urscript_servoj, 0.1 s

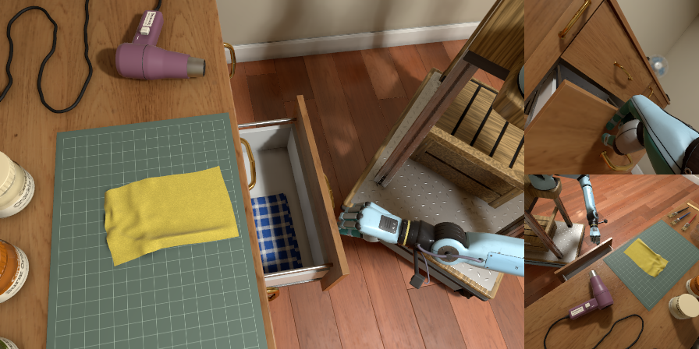R joints -72 115 -45 126 -6 4 145, 602 -250 517, 17 -62 -77, 21 -74 64, 1, tips 15 33 125, 16 55 124, 6 44 74, -10 40 66, -22 39 60. Torso joints 481. Camera 973 -278 1425, -37 -21 -90, -57 82 5
servoj([-1.2484, 2.0057, -0.7804, 2.1953, -0.1031, 0.0632, 2.5248])
rq_move(252)
set_thumb([0.015, 0.033, 0.125])
set_index([0.016, 0.055, 0.124])
set_middle([0.006, 0.044, 0.074])
set_ring([-0.010, 0.040, 0.066])
set_little([-0.022, 0.039, 0.060])
set_torso([0.481])

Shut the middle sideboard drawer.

servoj([-1.2444, 2.0087, -0.7834, 2.1941, -0.1040, 0.0606, 2.5241])
rq_move(188)
set_thumb([0.015, 0.022, 0.125])
set_index([0.014, 0.087, 0.125])
set_ring([-0.010, 0.041, 0.066])
set_little([-0.021, 0.040, 0.059])
